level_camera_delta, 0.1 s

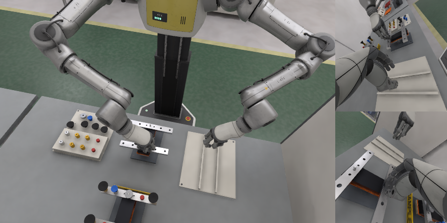R -61 758 380, -2 100 1, 96 2 -28, 20, tips 15 31 134, 26 68 135, 7 66 135, -11 44 64. L 241 726 388, 0 100 0, 98 0 18, 40, tips 14 -23 134, 26 -79 135, 7 -79 135, -11 -43 71. Base. Camera 860, 4 80 60, 100 -5 0

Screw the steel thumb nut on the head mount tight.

R502501502499541499485t501517495i498490497m500492497r500501497 L500500500500500500500t500500500i500500500m500500500r500500500 B500500500
